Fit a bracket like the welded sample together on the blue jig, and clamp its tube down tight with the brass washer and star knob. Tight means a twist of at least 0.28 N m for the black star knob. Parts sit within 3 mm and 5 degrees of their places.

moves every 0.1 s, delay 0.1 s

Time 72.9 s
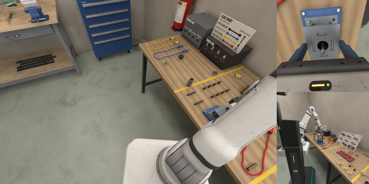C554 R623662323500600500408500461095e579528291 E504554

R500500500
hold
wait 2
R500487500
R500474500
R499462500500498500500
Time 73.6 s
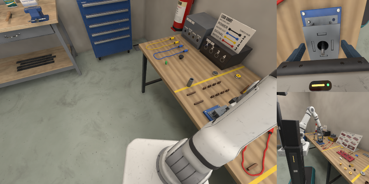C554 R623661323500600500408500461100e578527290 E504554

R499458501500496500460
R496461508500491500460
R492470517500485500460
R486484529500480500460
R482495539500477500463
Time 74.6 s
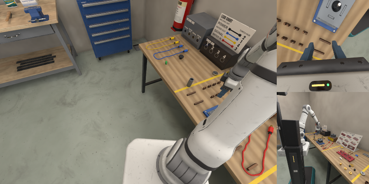C554 R611641350500600500446500416050e565523294 E504554

R477503548501474500500
R477503548501474500500
R478505548500473500500
R478510547500473500500
R479516544500474501500
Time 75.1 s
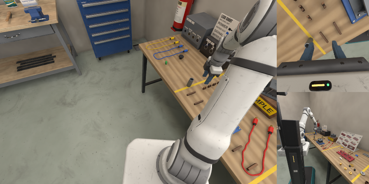C554 R598643376501600499492500400050e563529309 E504554

R484523535501477501500
R489527525501481500500
R494526514501487500500
R497521506500493500500
R499511502
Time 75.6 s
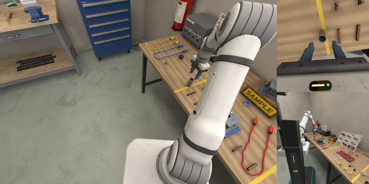C554 R591655392500600500530500405050e563539323 E504554

R500503500501499500500
hold
hold
R501508499500500500489
R503516499
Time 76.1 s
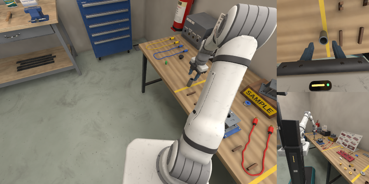C554 R590658393500600500532500405050e564540325 E504554

R503519499
R501515499
R500509499
R500503500
hold
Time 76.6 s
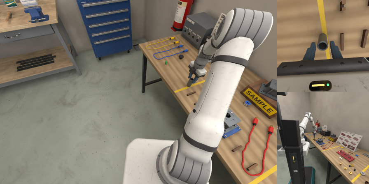C554 R591665392500600500532500405039e566544328 E504554

R500500500
hold
hold
R500500500500500500461
hold
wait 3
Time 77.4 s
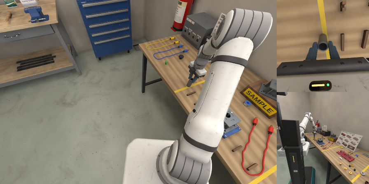C554 R591666392500600500532500405030e566544328 E504554

hold
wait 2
R500487499
R500472499
R500457499
R500450498
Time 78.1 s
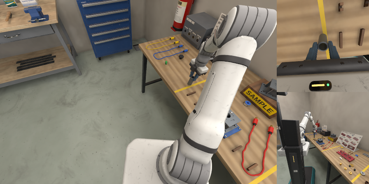C554 R591658392500600500532500405029e565541325 E504554

R503447494
R506448486
R512455475
R516465465
R520477457
